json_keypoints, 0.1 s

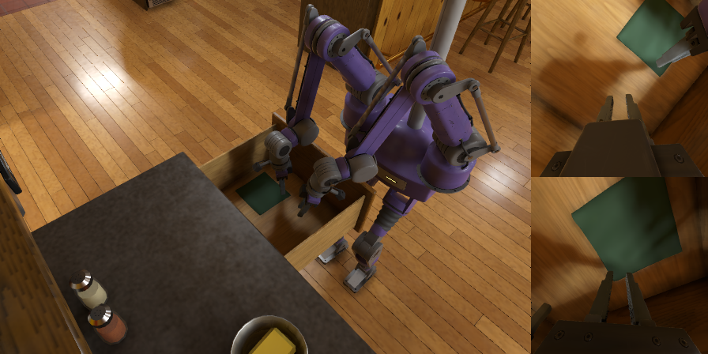R 303 -200 39, -10 4 -99, -53 -85 2, 23. L 337 -66 76, 11 -24 -97, -72 -69 8, 23. Camera 919 422 1149, -42 -49 -77, -77 64 1
{"right": {"points": [315.1, -204.6, 158.5, 314.8, -181.7, 38.8, 291.8, -218.0, 39.6]}, "left": {"points": [323.3, -37.7, 192.1, 321.6, -80.8, 78.1, 352.1, -51.4, 74.5]}}

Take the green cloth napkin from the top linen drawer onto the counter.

{"right": {"points": [318.8, -206.0, 153.1, 311.8, -181.5, 33.8, 294.5, -220.8, 34.5]}, "left": {"points": [323.5, -37.7, 192.3, 321.8, -80.8, 78.3, 352.3, -51.4, 74.7]}}
